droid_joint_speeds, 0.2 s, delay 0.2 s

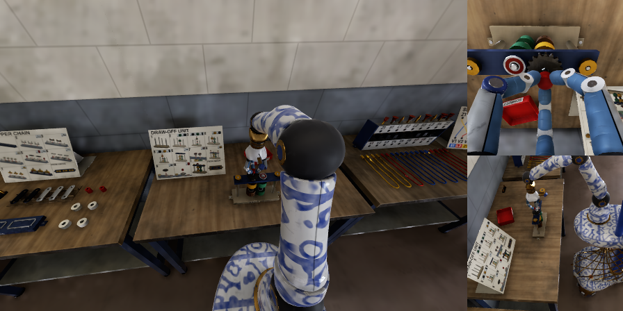R joints -7 18 -6 101 3 60 -63, 499 14 1080, 0 1 -100, 46 89 1, 13, tips 0 -15 145, 13 8 145, -13 7 145. Torso joints 591. Base. Camera 23 145 1621, 73 -6 -68, -8 -100 0

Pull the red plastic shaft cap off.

[0.00, 0.00, 0.00, 0.00, 0.00, 0.00, 0.00, 1.00, 0.000, 0.000, 0.000, 0.000, 0.000, 0.000, 0.000, 0.000, 0.000, 0.000, 0.000, 0.000, 0.00]
